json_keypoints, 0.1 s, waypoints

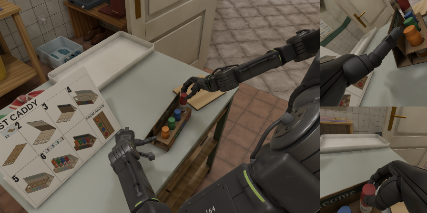R 487 -168 139, 36 42 -83, 76 -65 0, 19, tips 13 22 104, 20 55 105, 5 53 105, -9 36 47, -19 35 43. L 525 124 80, 17 -18 -97, -67 70 -24, 38, tips 98 -39 41, 22 -87 105, 4 -93 105, -11 -94 101, -28 -77 91. Base. Camera 128 490 838, 41 -56 -72, -80 -60 1
{"right": {"points": [443.9, -218.1, 238.8, 471.7, -155.0, 138.7, 501.7, -180.4, 138.7], "thumb": [12.6, 21.8, 104.4], "index": [19.7, 54.5, 105.4], "middle": [5.1, 52.8, 105.1], "ring": [-8.9, 35.7, 47.1], "little": [-18.5, 35.0, 42.6]}, "left": {"points": [505.1, 145.5, 196.3, 505.7, 144.7, 72.8, 544.6, 103.9, 86.9], "thumb": [98.4, -38.9, 40.9], "index": [21.7, -86.5, 105.2], "middle": [3.6, -92.8, 104.8], "ring": [-10.7, -93.8, 100.8], "little": [-27.6, -77.3, 90.8]}, "base": [0.0, 0.0, 0.000]}

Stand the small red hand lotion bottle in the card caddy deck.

{"right": {"points": [445.8, -216.0, 239.4, 477.0, -159.2, 137.6, 496.1, -175.4, 137.5], "thumb": [14.7, 45.6, 96.4], "index": [17.9, 41.9, 101.3], "middle": [4.7, 41.4, 100.2], "ring": [-9.1, 35.9, 47.0], "little": [-18.2, 35.0, 42.4]}, "left": {"points": [505.0, 145.6, 196.4, 505.7, 144.9, 72.9, 544.1, 103.8, 87.0], "thumb": [98.4, -38.8, 40.9], "index": [22.3, -87.4, 104.6], "middle": [3.6, -92.7, 105.1], "ring": [-10.4, -94.4, 101.0], "little": [-27.9, -77.8, 90.8]}, "base": [-0.1, 0.1, 0.000]}
